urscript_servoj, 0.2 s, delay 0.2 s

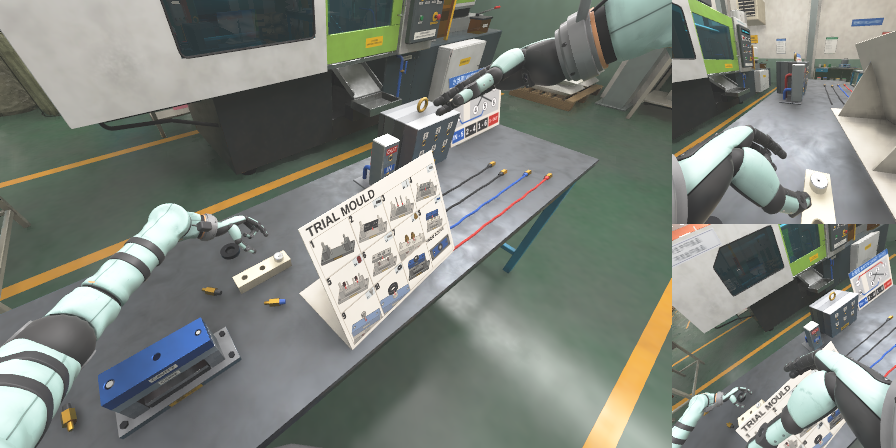R joints 82 65 -38 99 -100 81 -114, 507 -100 478, -18 86 -48, 92 -3 -40, 81, tips 13 -10 103, 18 89 104, 3 89 105. L joints 39 44 -21 61 118 -67 10, 584 268 83, -15 -69 -71, -98 21 1, 32, tips 13 -9 104, 13 -71 105, 5 -36 63. Torso joints 279. Base. Camera 126 10 611, 72 8 -69, 10 -99 -1
servoj([1.4358, 1.1388, -0.6615, 1.7266, -1.7496, 1.4152, -1.9958]) # right
rq_move(0) # right
set_thumb([0.013, -0.010, 0.103]) # right
set_index([0.018, 0.089, 0.104]) # right
set_middle([0.003, 0.089, 0.105]) # right
servoj([0.6839, 0.7658, -0.3687, 1.0560, 2.0677, -1.1711, 0.1683]) # left
rq_move(153) # left
set_thumb([0.013, -0.009, 0.104]) # left
set_index([0.013, -0.071, 0.105]) # left
set_middle([0.005, -0.036, 0.063]) # left
set_torso([0.279])
set_base([0.000, 0.000, 0.0000])

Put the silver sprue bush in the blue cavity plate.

servoj([0.6810, 0.7444, -0.3673, 1.0260, 2.0568, -1.1595, 0.1348]) # left
rq_move(173) # left
set_thumb([0.013, -0.011, 0.104]) # left
set_index([0.013, -0.067, 0.105]) # left
set_middle([0.005, -0.036, 0.062]) # left
